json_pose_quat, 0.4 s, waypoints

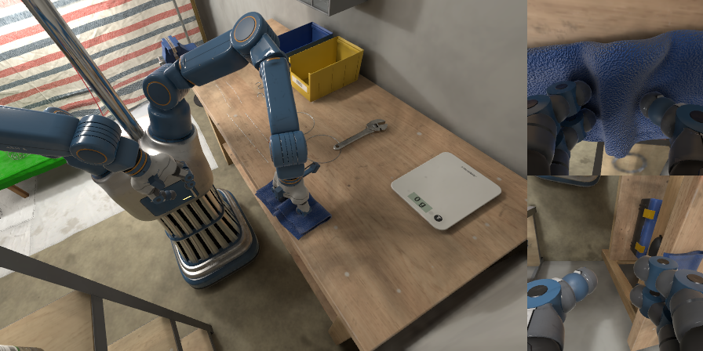R 370 79 146, 0 30 -95, -10 95 30, 30, tips 0 -27 116, 15 25 117, -15 25 117. L 501 333 27, -2 -1 -100, 99 15 -2, 40, tips 0 34 116, 15 -30 118, -15 -29 118. Camera 825 170 642, -58 18 -80, 47 87 -14
{"right": {"position": [0.370, 0.079, 0.146], "rotation": [0.007, -0.049, 0.987, 0.150], "gripper": 0.030, "thumb": [0.000, -0.027, 0.116], "index": [0.015, 0.025, 0.117], "middle": [-0.015, 0.025, 0.117]}, "left": {"position": [0.501, 0.333, 0.027], "rotation": [0.005, -0.651, -0.759, 0.009], "gripper": 0.040, "thumb": [0.000, 0.034, 0.116], "index": [0.015, -0.030, 0.118], "middle": [-0.015, -0.029, 0.118]}}

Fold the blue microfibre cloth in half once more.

{"right": {"position": [0.371, 0.079, 0.146], "middle": [-0.015, 0.026, 0.118]}, "left": {"position": [0.500, 0.333, 0.023], "rotation": [0.011, -0.651, -0.759, 0.014], "gripper": 0.026, "thumb": [0.000, 0.026, 0.116], "index": [0.015, -0.022, 0.118], "middle": [-0.015, -0.021, 0.118]}}
